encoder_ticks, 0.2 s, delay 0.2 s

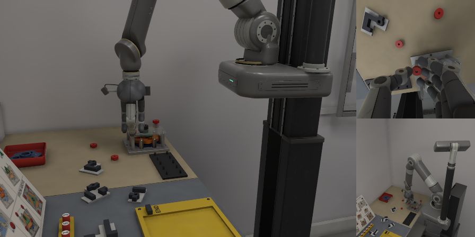R joints -6 37 -19 127 27 25 49, 465 -81 96, 0 0 -100, -11 -99 0, 19, tips 0 -19 175, 30 13 176, 0 23 178, -30 14 176. Torso joints 873. Base. Camera 500 1081 467, -16 -95 -28, -99 16 2
1978,2464,1827,3491,2355,2333,2604,19,0,-19,175,30,13,176,0,23,178,-30,14,176,873,0,0,2048

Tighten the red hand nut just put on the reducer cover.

1852,2505,1684,3488,2526,2402,3019,4,0,-11,172,30,14,176,0,12,175,-30,15,176,873,0,0,2048
